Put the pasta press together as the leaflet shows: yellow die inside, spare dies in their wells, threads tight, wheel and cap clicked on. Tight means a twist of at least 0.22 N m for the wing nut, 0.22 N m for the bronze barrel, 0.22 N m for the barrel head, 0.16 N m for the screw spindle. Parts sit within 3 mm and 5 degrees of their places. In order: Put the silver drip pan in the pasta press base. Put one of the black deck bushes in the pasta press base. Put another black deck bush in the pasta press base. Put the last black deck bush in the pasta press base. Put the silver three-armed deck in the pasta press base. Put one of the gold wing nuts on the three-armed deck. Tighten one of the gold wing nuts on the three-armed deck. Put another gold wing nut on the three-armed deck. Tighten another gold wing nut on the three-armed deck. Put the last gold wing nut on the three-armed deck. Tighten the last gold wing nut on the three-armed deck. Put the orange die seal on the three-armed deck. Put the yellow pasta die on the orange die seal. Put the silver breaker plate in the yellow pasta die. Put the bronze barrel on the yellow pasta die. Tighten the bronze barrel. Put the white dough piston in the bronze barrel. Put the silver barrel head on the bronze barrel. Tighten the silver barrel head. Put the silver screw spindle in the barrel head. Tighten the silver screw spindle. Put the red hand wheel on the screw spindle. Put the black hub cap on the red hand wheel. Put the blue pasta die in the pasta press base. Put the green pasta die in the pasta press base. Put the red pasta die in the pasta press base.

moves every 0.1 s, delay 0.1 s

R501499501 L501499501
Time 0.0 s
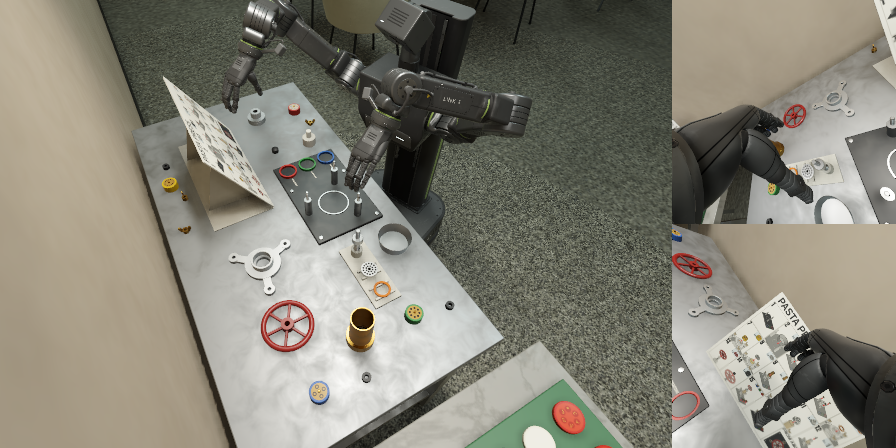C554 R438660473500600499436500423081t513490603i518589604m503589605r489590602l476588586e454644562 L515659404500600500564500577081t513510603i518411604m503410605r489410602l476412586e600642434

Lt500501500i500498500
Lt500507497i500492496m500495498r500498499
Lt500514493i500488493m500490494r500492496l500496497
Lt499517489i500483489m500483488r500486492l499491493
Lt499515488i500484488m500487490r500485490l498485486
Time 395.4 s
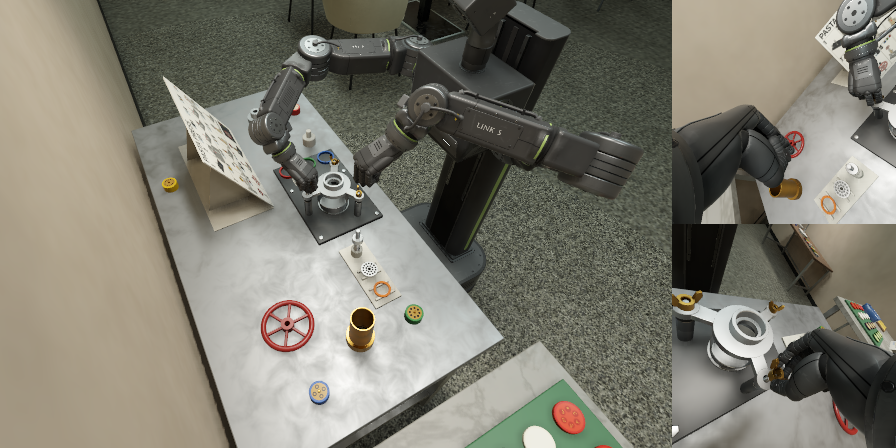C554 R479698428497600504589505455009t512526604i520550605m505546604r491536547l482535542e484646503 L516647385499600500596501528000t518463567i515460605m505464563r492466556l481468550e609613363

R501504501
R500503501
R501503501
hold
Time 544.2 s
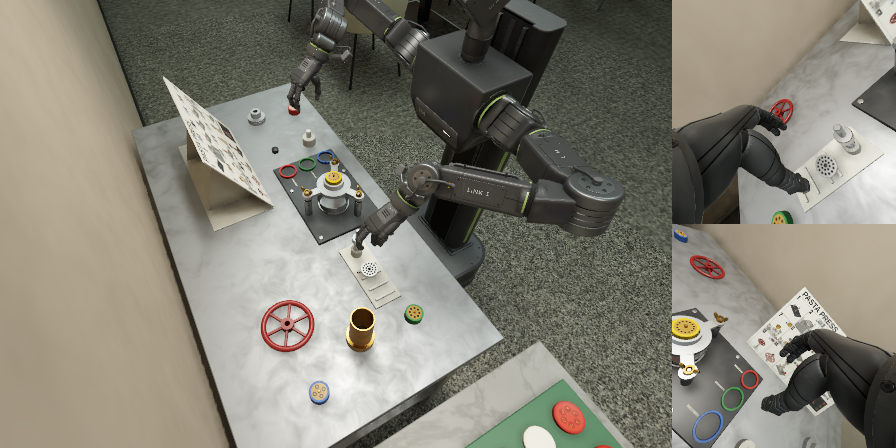C554 R478664481500600498421499439059t512504605i520575606m505575606r492534555l482533550e502624571 L524692378500600500590500543072t513503605i520419606m505419605r492466556l482467550e615636361

R477486549501510500500 L499553499500497500500i500503500m500503500
R479486544501509500500 L498548500t500499499m500502500
R483489537501508500500 L498539501500498501500i500503500m500502500
R486491529501507500500 L499531501500498501500t500499500i500499500
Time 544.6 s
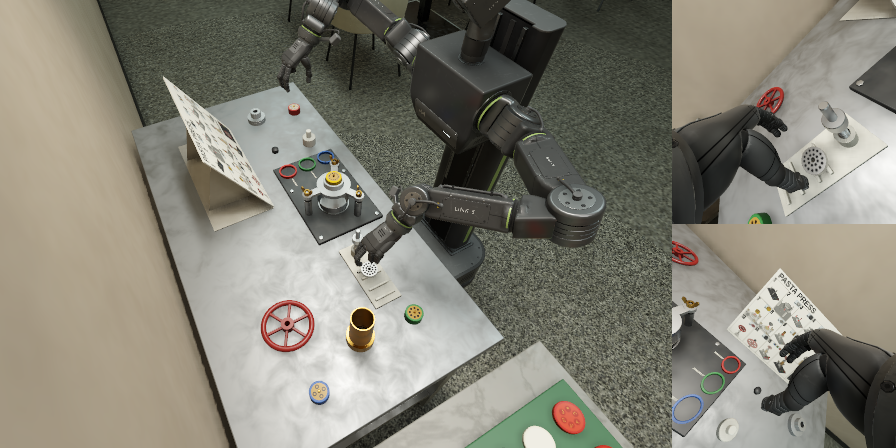C554 R471660496500600498415499448059t512504605i520575606m505575606r492534555l482533550e507632581 L523708378500600500589500546065t513499605i520422606m505422605r492467556l483467550e611643360

R491494520 L500520501t500493501i500502500m500504500r500499498l500500499
L500511501t500499500i500498500m500501500r500499500l499500500
L501504500t500495500i500501500m500502500r500500499l500500499
Lt500503500m500499500r500500501l500500501
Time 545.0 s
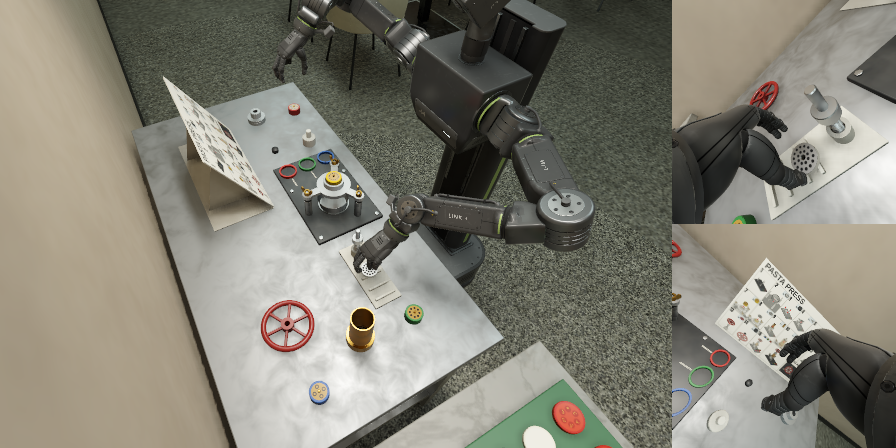C554 R468658502500600499412500452059t512504605i520575606m505575606r492534555l482533550e509636584 L522715378499600500588501547060t513496605i520421606m505425605r492466555l482467550e609646359

Li500502500
Lt500503500
L501500500m500499500
L500503500
L500506500
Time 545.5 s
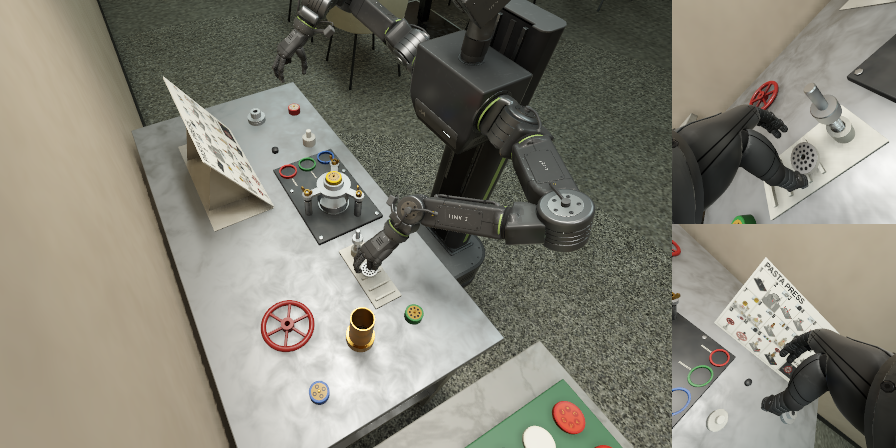C554 R468658502500600499412500452059t512504605i520575606m505575606r492534555l482533550e509636584 L522715378499600500588501547062t513498605i520423606m505424605r492466556l482467550e609646359

L500510500
L500513500499500500500
L501516500
L501517500
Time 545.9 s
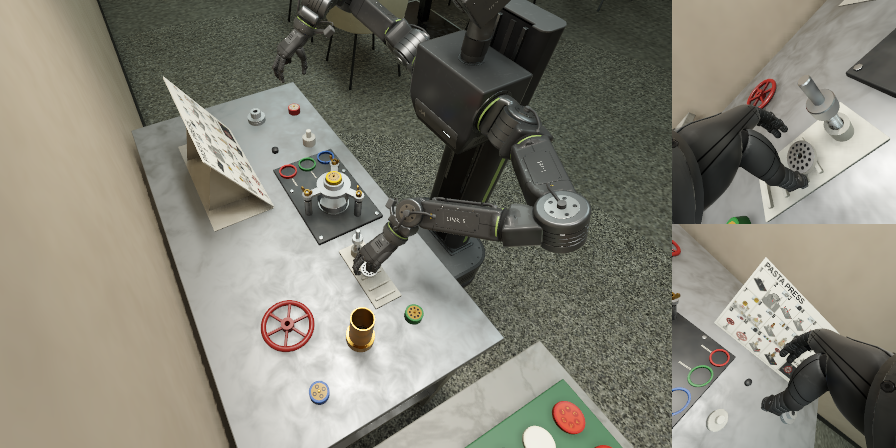C554 R468658502500600499412500452059t512504605i520575606m505575606r492534555l482533550e509636584 L522719378499600500588501547062t513498605i520423606m505423605r492466556l482467551e608647359

L501516500
L501514500
L501511500
L501508501
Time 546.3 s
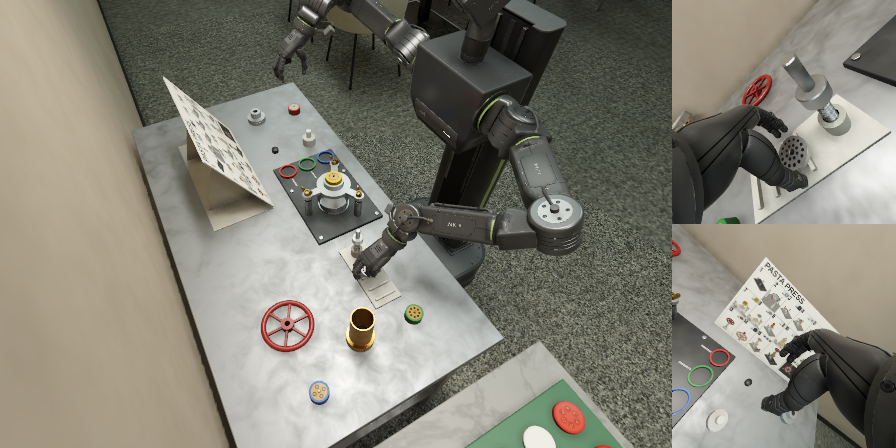C554 R468658502500600499412500452059t512504605i520575606m505575606r492534555l482533550e509636584 L522724378499600499588501547062t513498605i520423606m505423605r492466556l482467551e606650359

L501505500
hold
hold
hold
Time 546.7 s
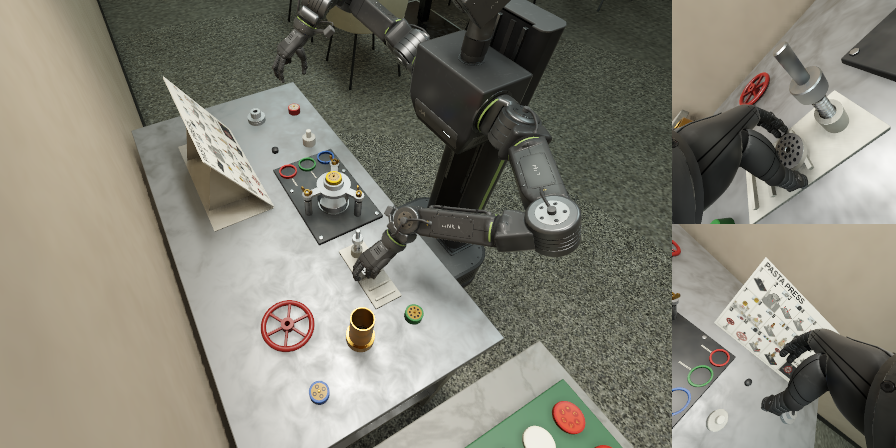C554 R468658502500600499412500452059t512504605i520575606m505575606r492534555l482533550e509636584 L522726378499600499588501547062t513498605i520423606m505423605r492466556l482467551e606651359

Lt500502500i500498500
Lt500496500i500504500m500506500
Lt500490500i500509500m500512500
Lm500512500
L501499501t500491500i500509500m500499500
Lt500500499i500503500m500501500
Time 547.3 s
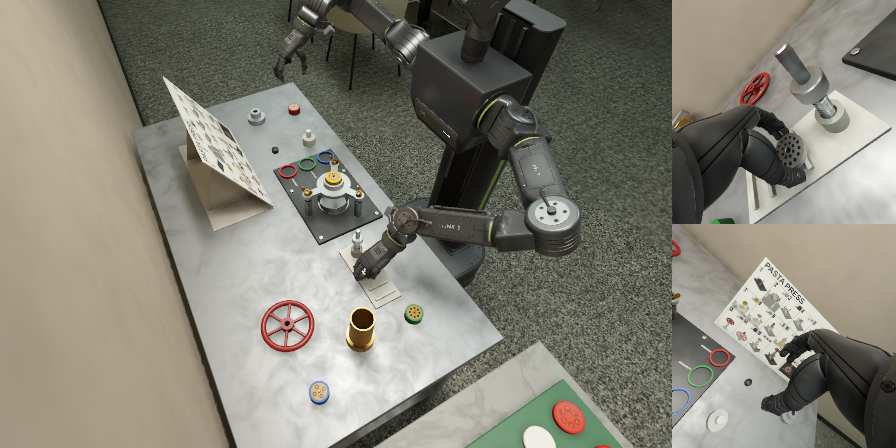C554 R468658502500600499412500452059t512504605i520575606m505575606r492534555l482533550e509636584 L522726377499600499588501547049t513491605i520430606m505429606r492466556l482467551e606651359

R501499501 Lt500500499i500499500m500503499r500500499l500500499
Lt500495499i500501499m500507498r500500497l500500498
Lt501490499i500504499m500509498l501500498
Ll501500498
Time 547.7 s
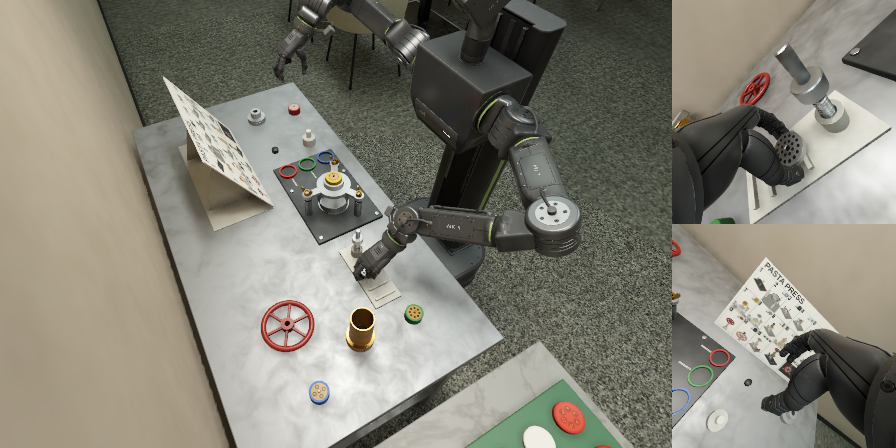C554 R468658502500600499412500452059t512504605i520575606m505575606r492534555l482533550e509636584 L522725377499600499588501547047t513488604i519431606m505428606r492466555l482467550e606651359

Lt501490499i500508500m500512499r500500498l501500498
Lt500491499r500500498
Li500509499r500500498l500500498
Lr500500498l500500498
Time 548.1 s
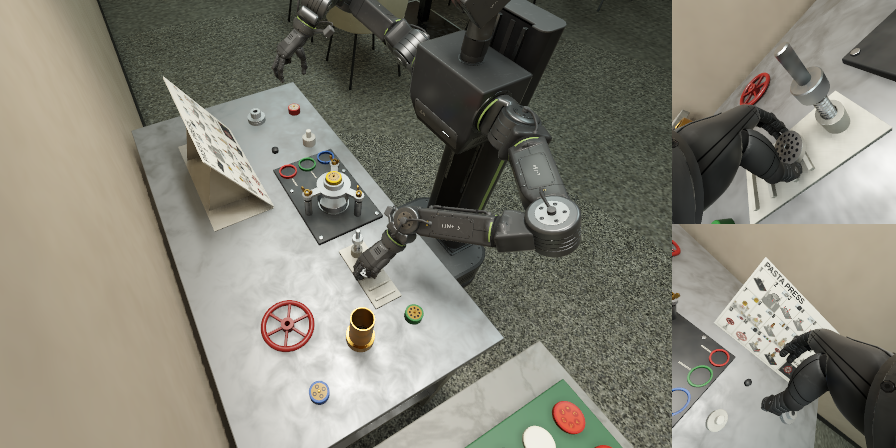C554 R468658502500600499412500452059t512504605i520575606m505575606r492534555l482533550e509636584 L522725377499600499588501547041t513484604i520431606m506430605r492466552l483467547e606650359

Lr500500498
Lt502491499r500500498l500500498
Lr500499498
hold
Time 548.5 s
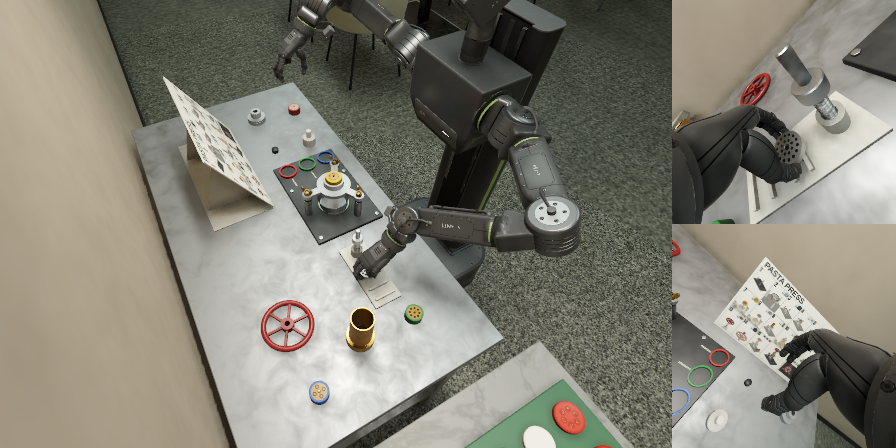C554 R468658502500600499412500452059t512504605i520575606m505575606r492534555l482533550e509636584 L522725377499600499588501547041t512484604i520432605m506431606r492466549l482467545e606650359

hold
L502491502
L502481502501500499500r499499499l500499499
L502468503t501489498i499511499m500511498
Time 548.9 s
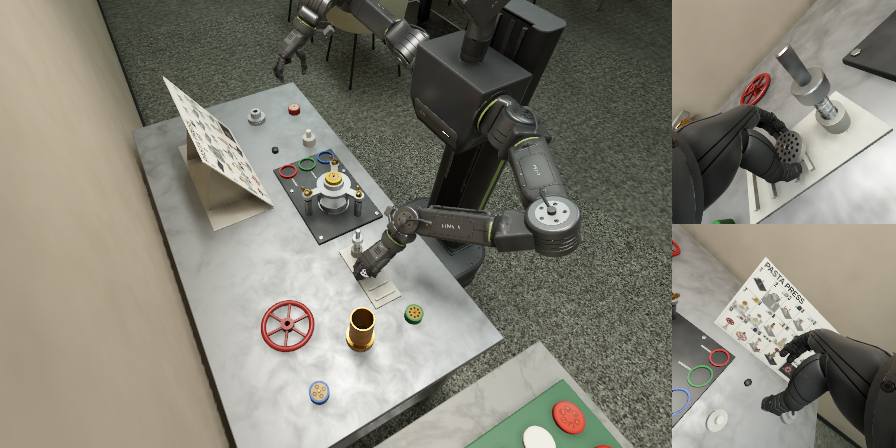C554 R468658502500600499412500452059t512504605i520575606m505575606r492534555l482533550e509636584 L522725377499600499588501547040t513484604i520432605m506431606r492465548l482467544e606650359

L501457504501502500500t501490498i499510499m500506499
L500449505500503500500t501491498i499507499m500504499r500499499l500499499e510480502
L499444505500505500500t501489498e510478503
L497441509500506500500t501487498i499507499
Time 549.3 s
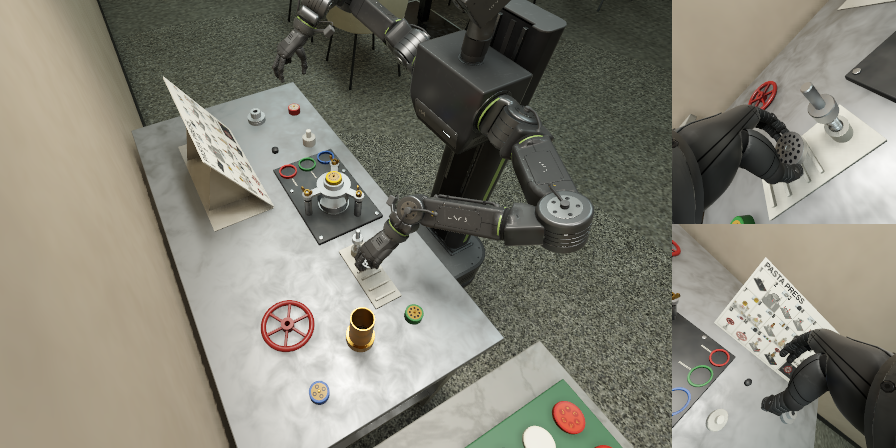C554 R468658502500600499412500452059t512504605i520575606m505575606r492534555l482533550e509636584 L522714378499600500589501546039t513486604i520434605m506436605r491464547l482466543e609647359

L496443513500507499500t501485497i499508499m500505499l500499500
L492450523500509500500
L487459533500512500500
L483468542500514500500t501486498
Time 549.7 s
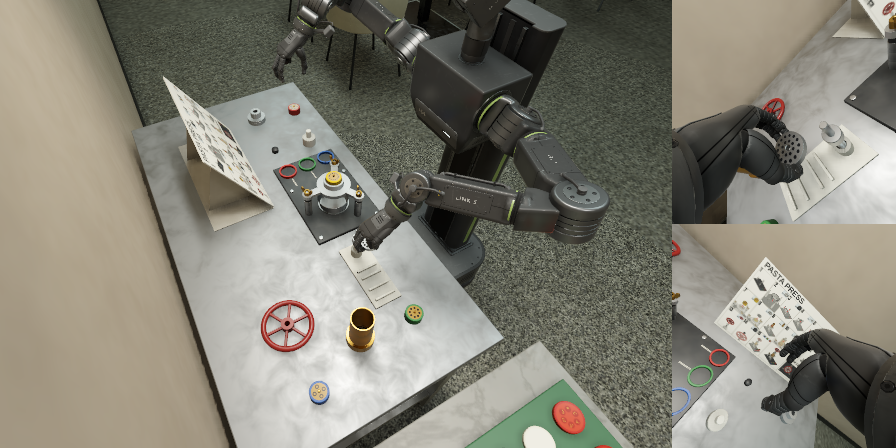C554 R468658502500600499412500452059t512504605i520575606m505575606r492534555l482533550e509636584 L521696382500600500592500540039t513486604i520433605m506435605r492464547l481465543e611640360

L480475548500514500500e467477507
L479481551501514500500e462477509
L478486553501514500500
L478492554501513500500
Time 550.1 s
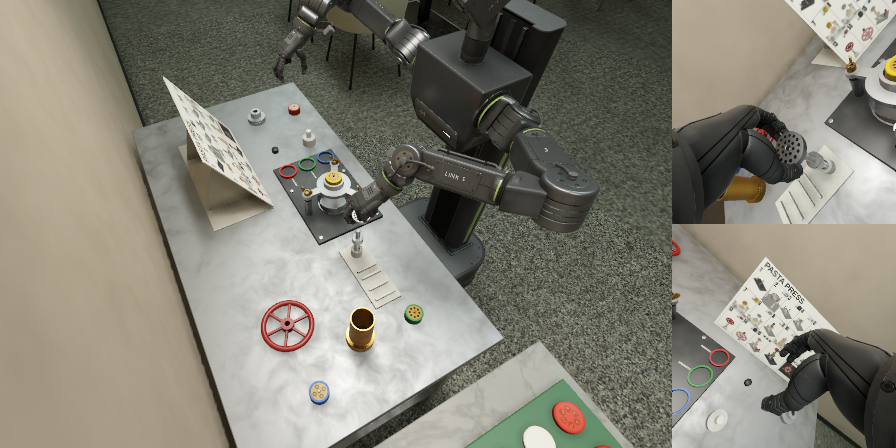C554 R468658502500600499412500452059t512504605i520575606m505575606r492534555l482533550e509636584 L515687396500600500597500526039t513486604i520433605m506435605r492464547l481465543e602633362

L478497556500512500500
L478501557500511500500e451488518
L478503557501510500500e450490521
L478503556501510501500e451492524
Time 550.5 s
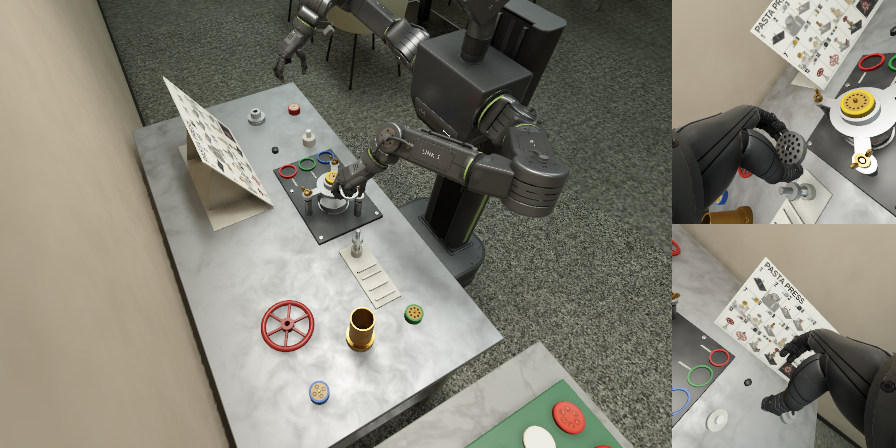C554 R468658502500600499412500452059t512504605i520575606m505575606r492534555l482533550e509635584 L508685413500600500599500512039t513486604i520433605m506435605r492464547l481465543e587628367

L479504555501509501500e453495525
L480506550500509501500e457498525
L483508543500507501500
L488511529501505501500
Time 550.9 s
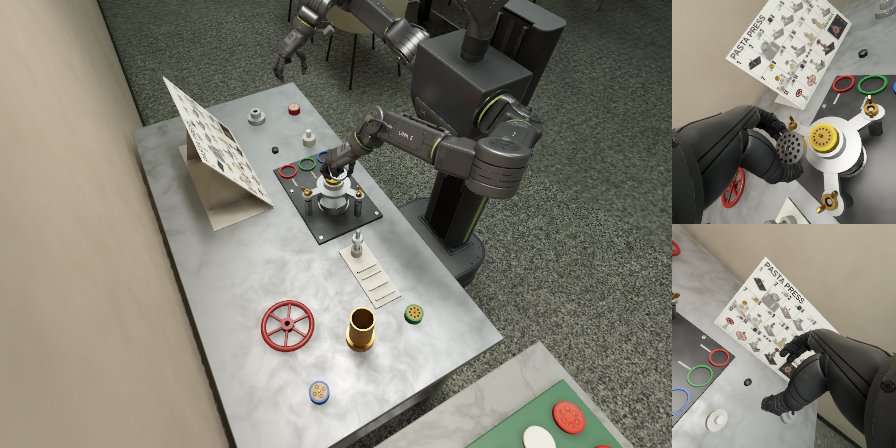C554 R468658503500600499412500452059t512504605i520575606m505575606r492534555l482533550e509635584 L501687431500600500600500502039t513485604i520433605m506435605r492464547l481465543e572626375

L494514517501503501500
L498511506
hold
L501502500
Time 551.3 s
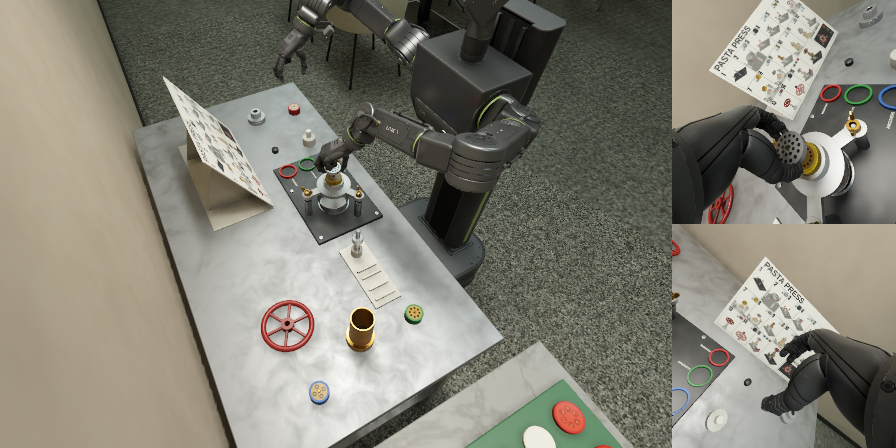C554 R468658503500600499412500452059t512504605i520575606m505575606r492534555l482533550e509636584 L498691438500600500600500498039t513485604i520433605m506435605r492464547l481465543e565627379

hold
hold
hold
L502500500
L504502500
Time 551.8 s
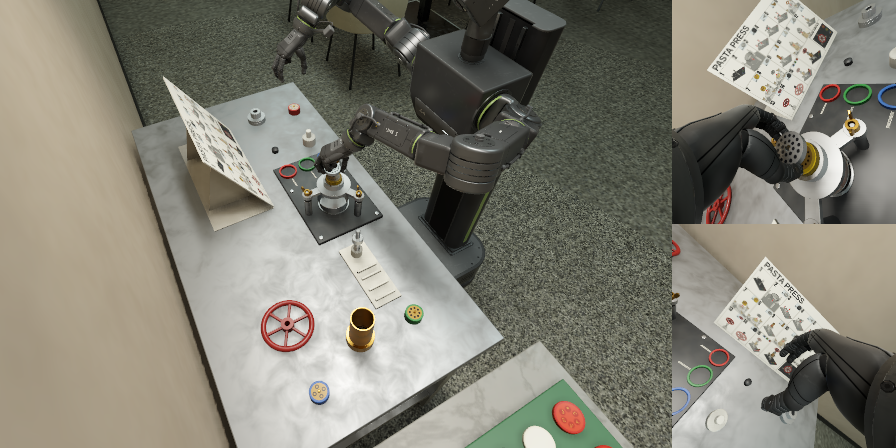C554 R468658503500600499412500452059t512504605i520575606m505575606r492534555l482533550e509636584 L497692439500600500600500497039t513485604i520433605m506435605r492464547l481465543e565628379

L505504499
L505505499
L505505499
L504504500
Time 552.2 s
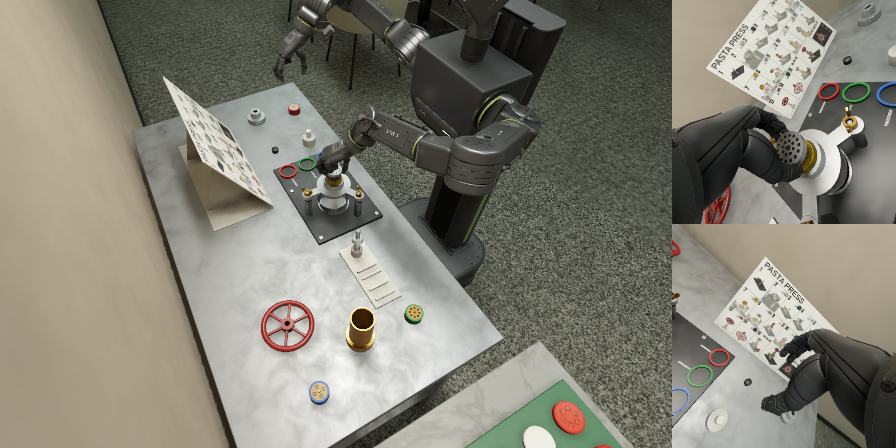C554 R468658503500600499412500452059t512504605i520575606m505575606r492534555l482533550e509636584 L498693438500600500600500498039t513485604i520433605m506435605r492464547l481465543e565629378

L502504500t500486497
L501503500
L501503500
hold
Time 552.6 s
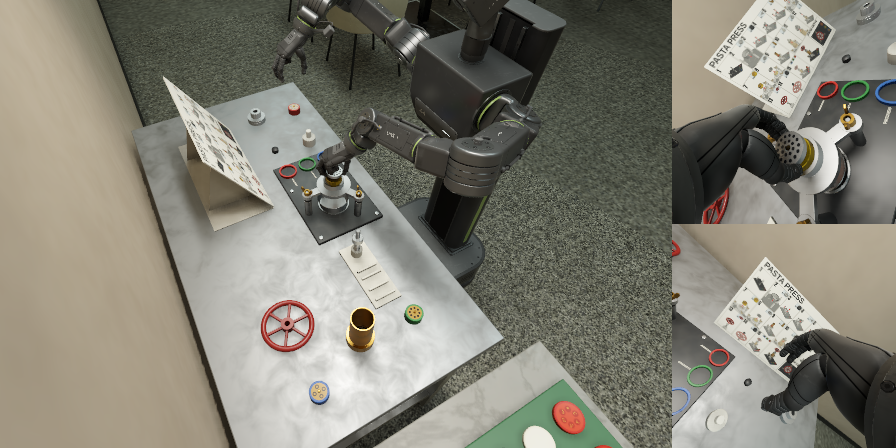C554 R468658503500600499412500452059t512504605i520575606m505575606r492534555l482533550e509636584 L499694439500600500600500497039t513485604i520433605m506435605r492464547l481465543e565629378

L502502499
L502502499
hold
L501501499
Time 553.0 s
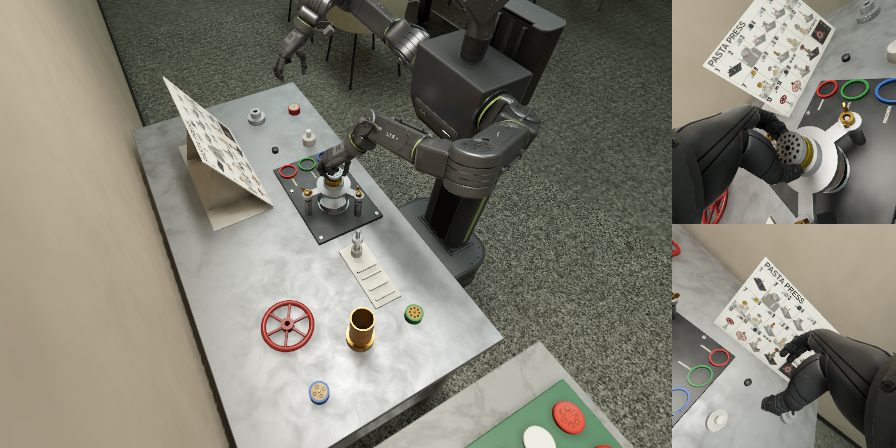C554 R468658503500600499412500452059t512504605i520575606m505575606r492534555l482533550e509636584 L499695438500600500600500497039t513485604i520433605m506435605r492464547l481465543e565630378

L501501500
L501502500
hold
L502502500
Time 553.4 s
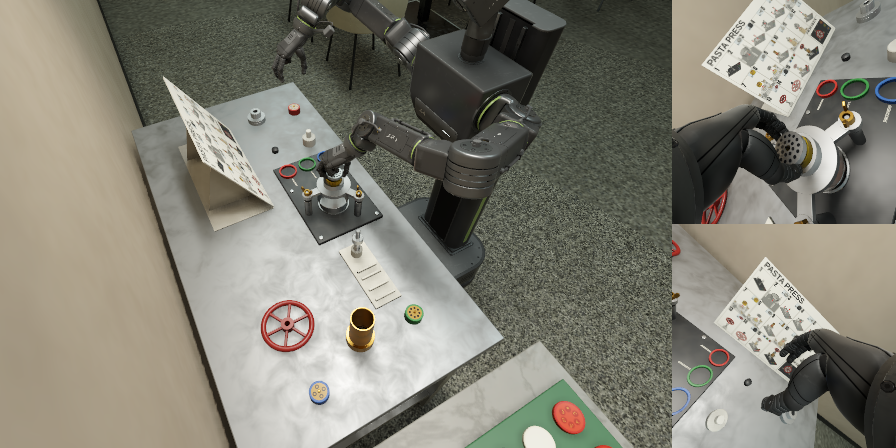C554 R468658503500600499412500452059t512504605i520575606m505575606r492534555l482533550e509636584 L499696438500600500600500497039t513485604i520433605m506435605r492464547l481465543e565630378

hold
L502502499
L501499500
hold
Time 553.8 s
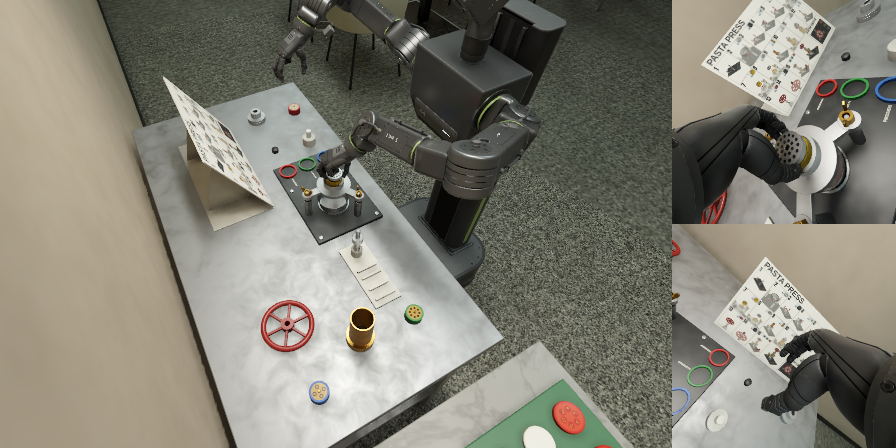C554 R468658503500600499412500452059t512504605i520575606m505575606r492534555l482533550e509636584 L499696438499600500600501497038t512485604i520433605m506435605r492464547l481465543e564631378

hold
L502499500
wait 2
Lt501488498m500508498
hold
